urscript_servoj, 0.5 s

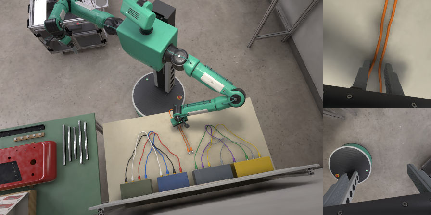R joints 45 89 -13 129 -69 115 -136, 347 -433 375, 0 0 -100, 0 -100 0, 110. L joints 76 87 -116 136 45 -69 119, 332 423 21, 13 19 -97, 84 -54 1, 28. Torso joints 676. Base. Camera 729 568 1546, -28 -21 -94, -53 84 -3
servoj([0.7914, 1.5578, -0.2349, 2.2447, -1.2072, 2.0010, -2.3812]) # right
rq_move(0) # right
servoj([1.3279, 1.5142, -2.0269, 2.3653, 0.7898, -1.2053, 2.0793]) # left
rq_move(191) # left
set_torso([0.676])
set_base([0.000, 0.000, 0.0000])

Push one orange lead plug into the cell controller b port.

servoj([0.7918, 1.5555, -0.2348, 2.2440, -1.2084, 2.0029, -2.3805]) # right
servoj([1.3828, 1.6033, -1.9181, 2.2952, 0.8197, -1.2610, 1.8986]) # left
rq_move(175) # left
set_base([0.000, 0.000, 0.0001])
